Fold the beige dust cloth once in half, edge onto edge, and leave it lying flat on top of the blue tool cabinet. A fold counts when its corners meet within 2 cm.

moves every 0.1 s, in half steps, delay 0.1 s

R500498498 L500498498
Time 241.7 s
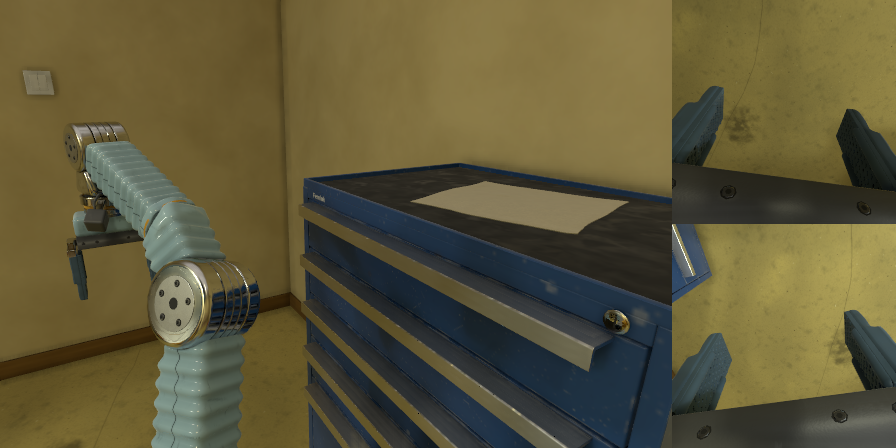C517 R411573407500600500413500450094e462554360 L323573357500600500413500450094e341553289

R500492498 L500492498
R500480498e500484502 L500480498e500484502
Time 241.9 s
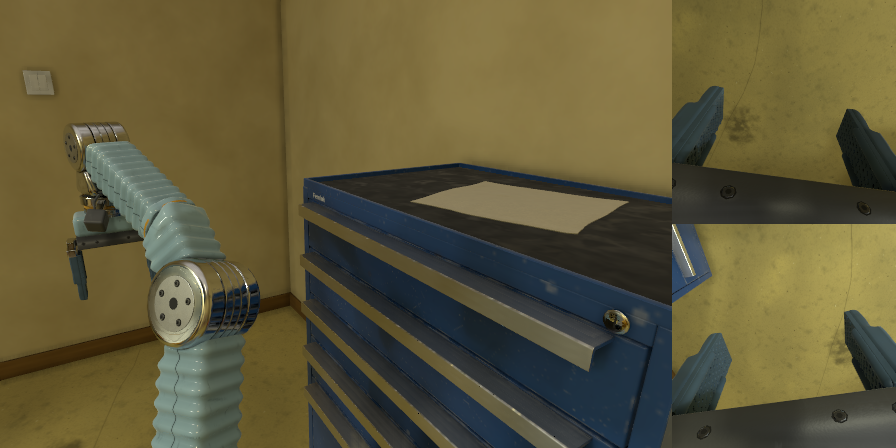C517 R411573407500600500413500450094e462554360 L323573356500600500413500450094e341553289

R500464498e500466500 L502464498e500466500
R502450498e498454502 L502450498e500454502
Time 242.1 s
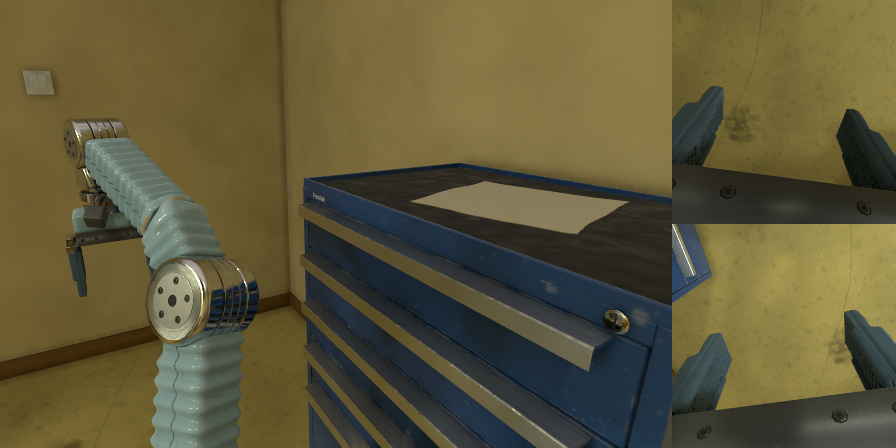C517 R411570407500600500413500450094e462551360 L323570356500600500413500450094e341550289

R502442498e493456503 L500444500e501456508
R500444500e493456505 L500444500e501456508
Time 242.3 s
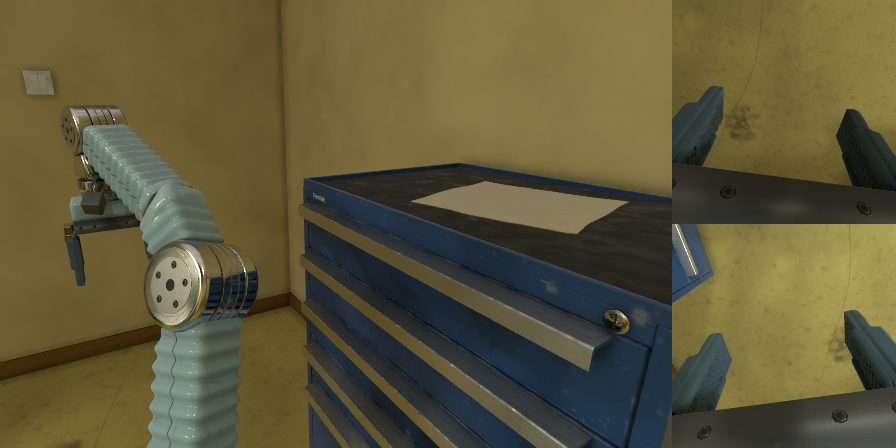C517 R411564407500600500413500450094e461547361 L323564356500600500413500450094e341546290

R500448500e497456504 L500448498e499456504
R500454498e500456500 L500452498e500456500
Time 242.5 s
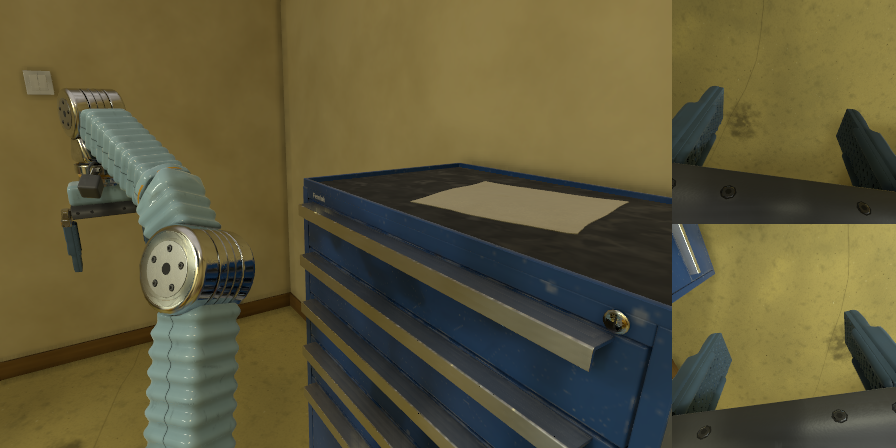C517 R411559407500600500413500450094e461542361 L323559357500600500413500450094e341541290

R500456498e500456498 L500456498e500456500
R500454498e500456500 L502454498e500456500
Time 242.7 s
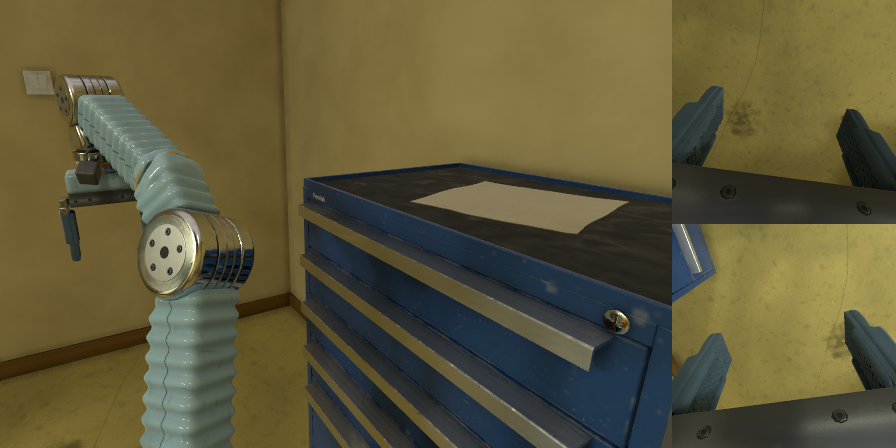C517 R411555407500600500413500450094e461538361 L323555357500600500413500450094e341537290

R500458498e502454500 L500458498e498454498
R502470498e509460497 L500470498e499460492
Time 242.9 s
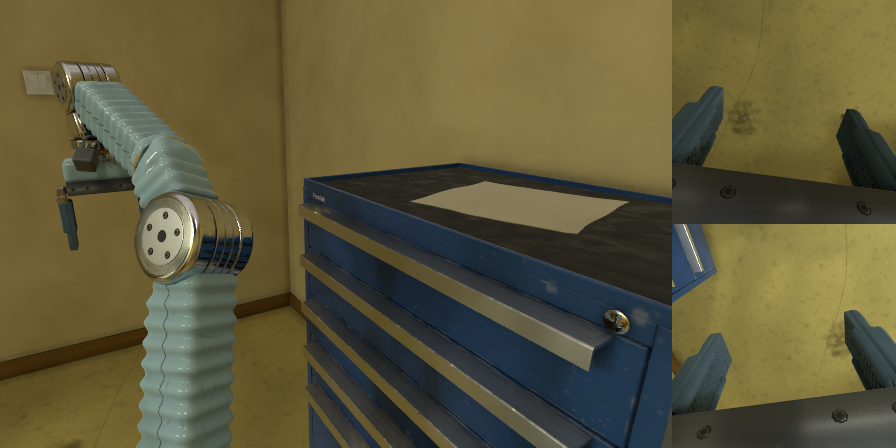C517 R411551407500600500413500450094e461533361 L323551356500600500413500450094e341532290

hold
hold
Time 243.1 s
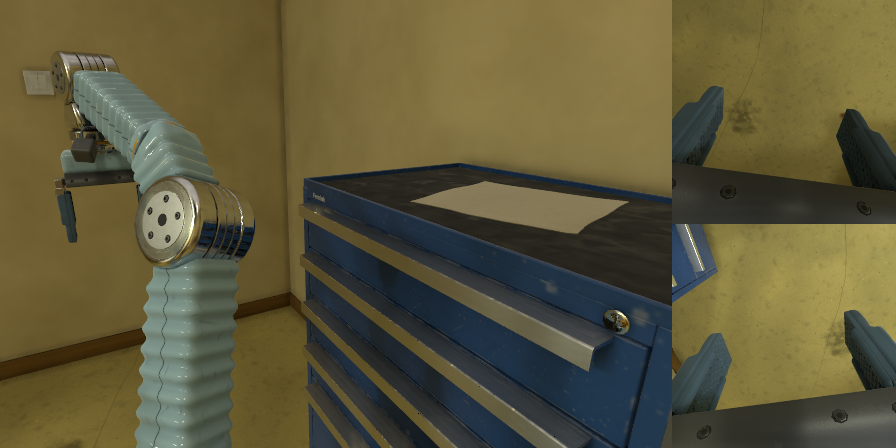C517 R411549407500600500413500450094e462530360 L323549356500600500413500450094e341529289

hold
hold
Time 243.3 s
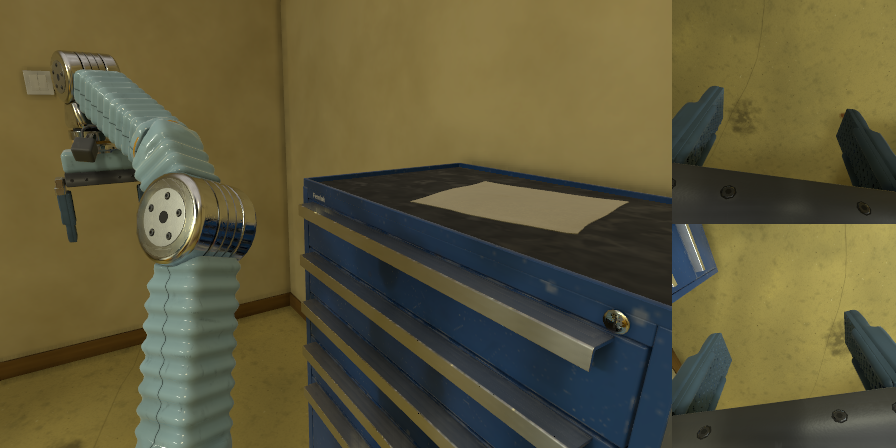C517 R411549407500600500413500450094e462530360 L323549356500600500413500450094e341529289

hold
R524486512506508503500
R550476528511518506497
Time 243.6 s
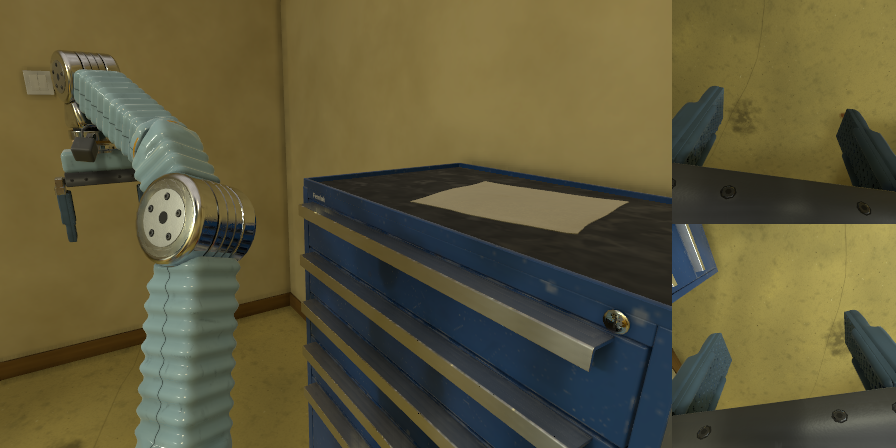C517 R412549407500600500413500450094e463530360 L323549356500600500413500450094e341529289

R577466540517526507500
R588462544519528507496
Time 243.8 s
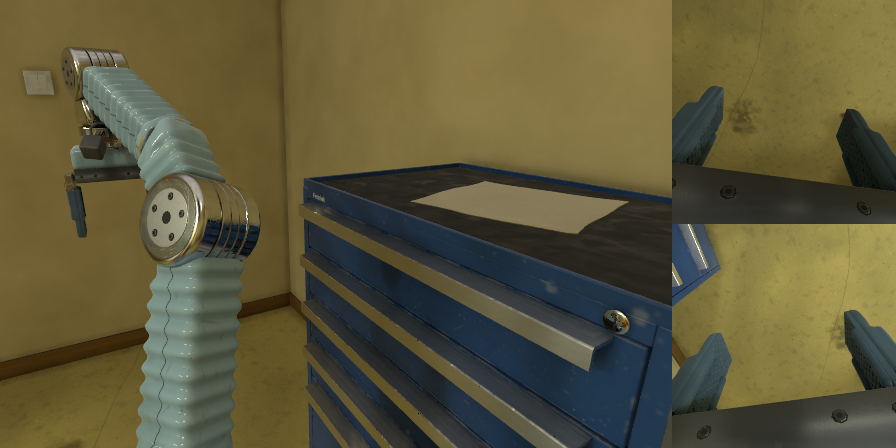C517 R418546411498600505410500457091e466530358 L323549356500600500413500450094e341529289

R597460543519530507500
R599458539519532505500
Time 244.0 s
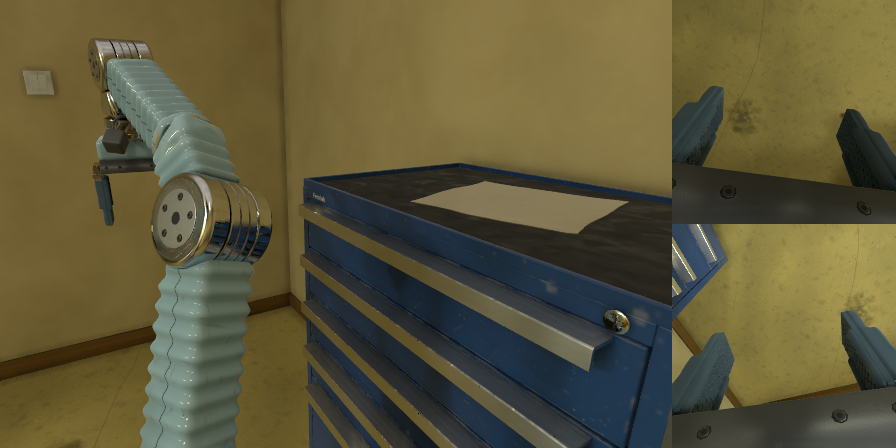C517 R427543416496599512406500466089e470530356 L323549356500600500413500450094e341529289

R602460536520532503500
R605460530518532503496
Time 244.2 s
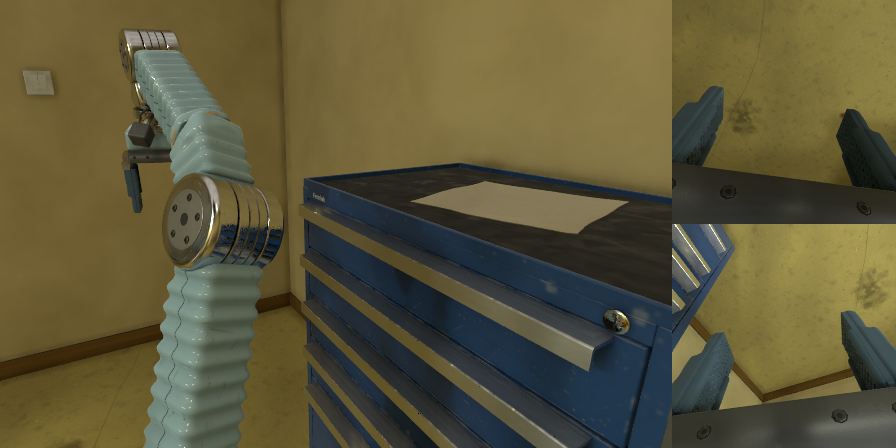C517 R437539420496598518403500477089e473529354 L323549356500600500413500450094e341529289

R607462527518530503500
R606464522518530501500
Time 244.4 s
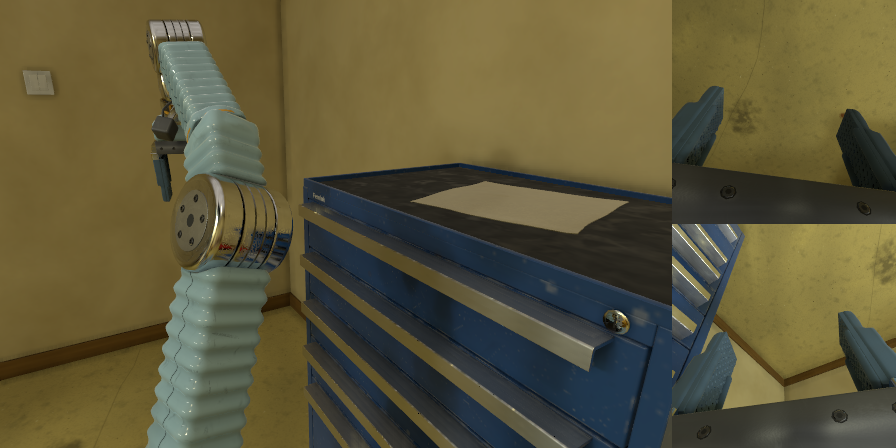C517 R447535423497597525401500488085e475529352 L323549356500600500413500450094e341529289

R609466517518530499500
R612466511516532498497
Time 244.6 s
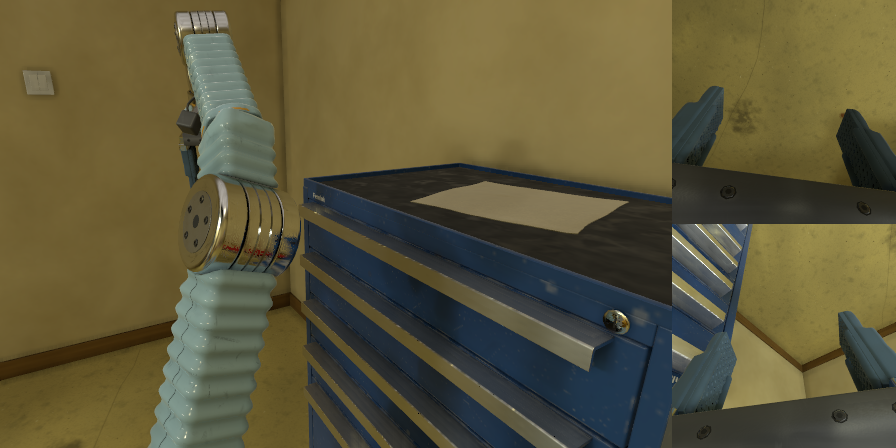C517 R458532425499595531400500498085e477529350 L323549356500600500413500450094e341529289

R613468505516532498500
R611472499517530496500
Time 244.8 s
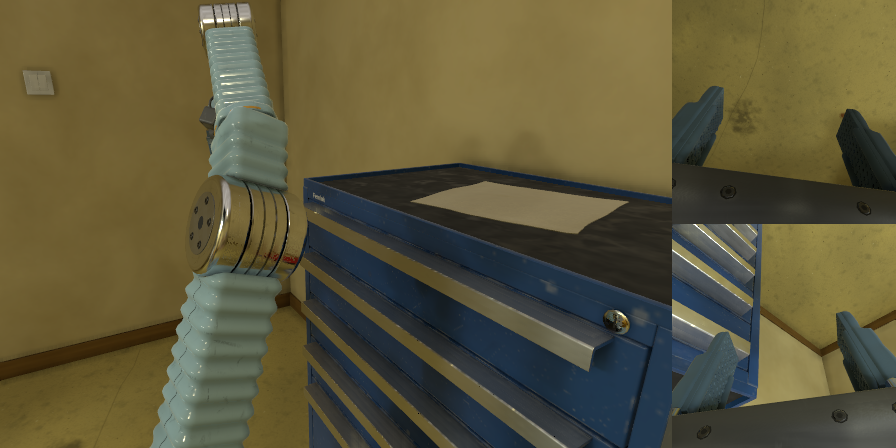C517 R470529426503593536400499510082e479529348 L323549356500600500413500450094e341529289

R612474493515530496500
R611474489515530496496
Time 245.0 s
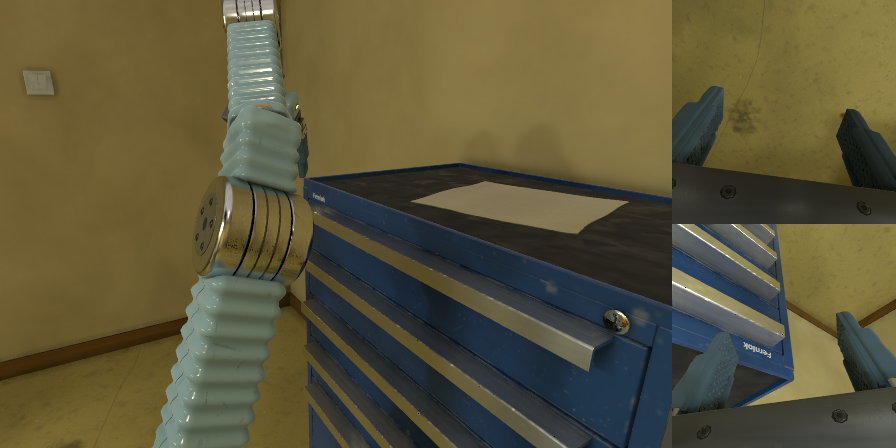C517 R481527426508591540402500520082e481529346 L323549356500600500413500450094e341529289

R612478483513530494500
R615480477513530494500
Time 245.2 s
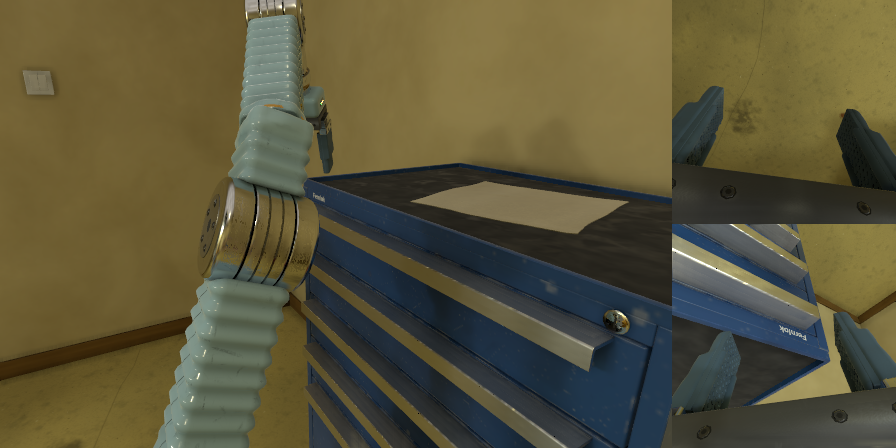C517 R492525425513589544405499530078e482529344 L323549357500600500413500450094e341529289

R614484469511528494500
R611486464511528494497
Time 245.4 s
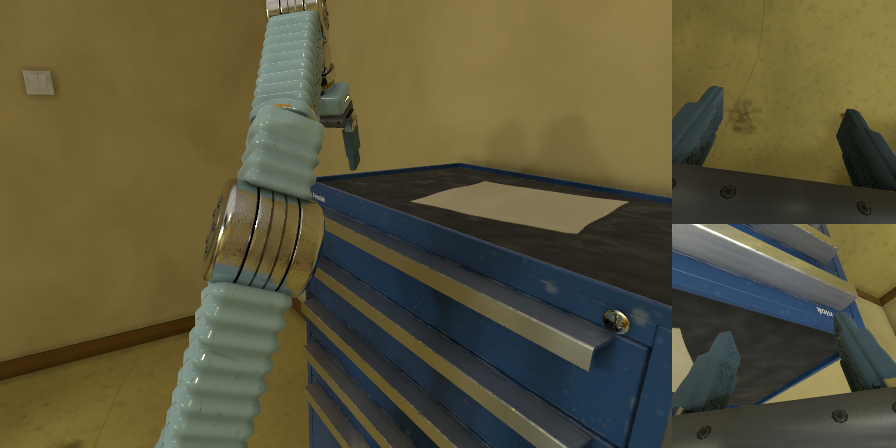C517 R504523423519587546408500539078e484529341 L323549356500600500413500450094e341529289

R609490460509528493500
R606494456509528495500
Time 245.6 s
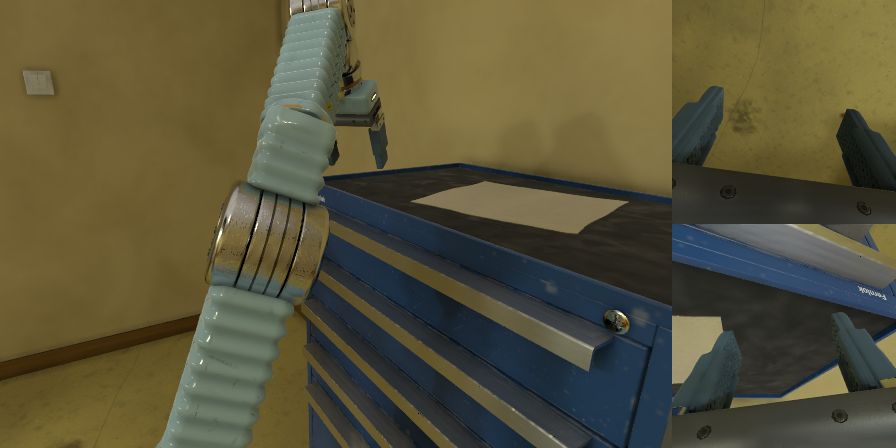C517 R515522420525585546412500548075e485530338 L323549356500600500413500450094e341529289

R603496449509528495500
R602500445507528493497
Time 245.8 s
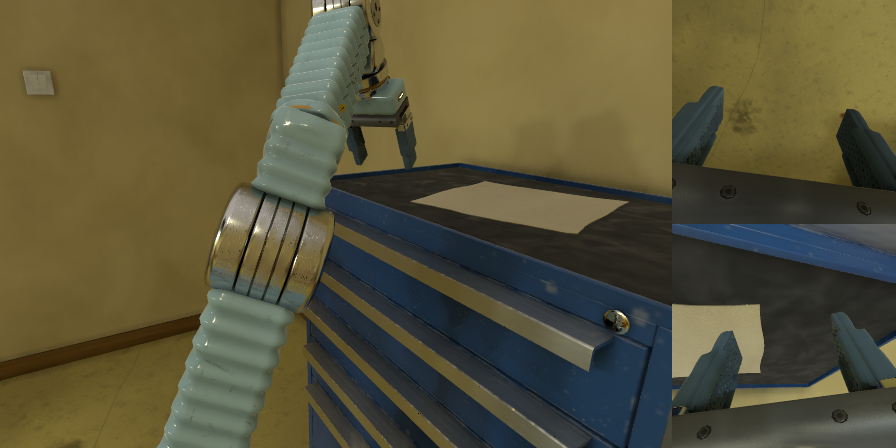C517 R526522415531583546417499556075e487530335 L323549357500600500413500450094e341529289

R598502438505528493500
R595504434505528495500
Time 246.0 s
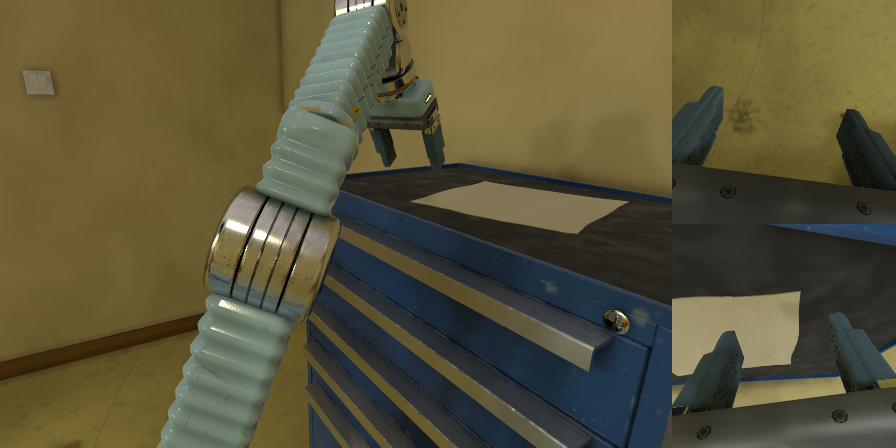C517 R536523410537581545423500564072e488530332 L323549356500600500413500450094e341529289

R589506433505526497500
R583508432503524496500
